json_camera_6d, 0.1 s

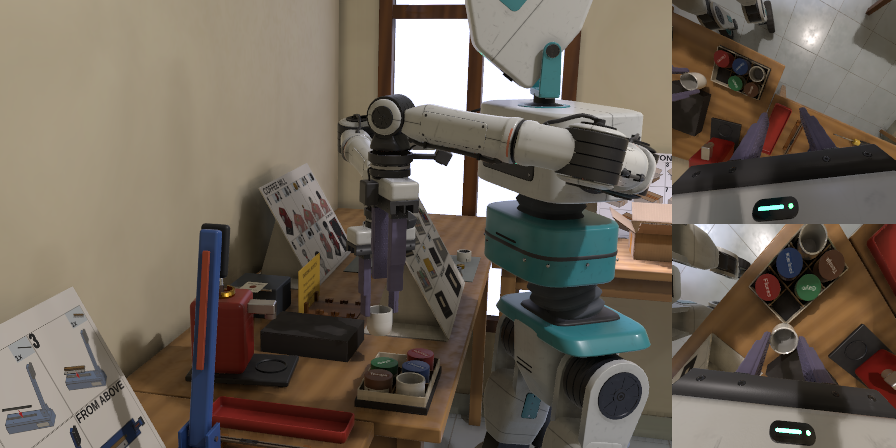R 86 166 1605, -1 97 23, -92 8 -39, 51. L 82 85 1294, -1 97 24, 30 23 -93, 58. Base. Camera 1457, 1 -97 -23
{"right": {"position": [0.086, 0.166, 1.605], "rotation": [0.401, 0.211, -0.892, -0.916, 0.080, -0.393], "gripper": 0.051}, "left": {"position": [0.082, 0.085, 1.294], "rotation": [0.955, -0.060, 0.291, 0.297, 0.231, -0.926], "gripper": 0.058}, "base": [0.000, 0.000, 0.000]}

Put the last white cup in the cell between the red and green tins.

{"right": {"position": [0.069, 0.126, 1.635], "rotation": [0.311, 0.223, -0.924, -0.950, 0.071, -0.303], "gripper": 0.018}, "left": {"position": [0.083, 0.074, 1.281], "rotation": [0.955, -0.063, 0.291, 0.298, 0.228, -0.927], "gripper": 0.058}, "base": [0.000, 0.000, 0.000]}
